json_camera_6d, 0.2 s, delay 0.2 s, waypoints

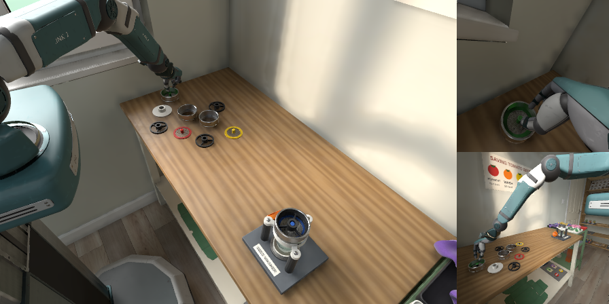R -251 -286 1180, -27 52 81, 57 -59 57, 11, tips 15 28 124, 15 65 125, 7 44 74. Camera 718, 0 -69 -72
{"arm": {"position": [-0.251, -0.286, 1.180], "rotation": [-0.775, -0.616, 0.142, 0.573, -0.589, 0.570], "gripper": 0.011, "thumb": [0.015, 0.028, 0.124], "index": [0.015, 0.065, 0.125], "middle": [0.007, 0.044, 0.074]}}

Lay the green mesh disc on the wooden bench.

{"arm": {"position": [-0.261, -0.279, 1.193], "rotation": [-0.778, -0.615, 0.130, 0.566, -0.594, 0.572], "gripper": 0.011, "thumb": [0.015, 0.029, 0.124], "index": [0.015, 0.065, 0.125], "middle": [0.007, 0.044, 0.074]}}
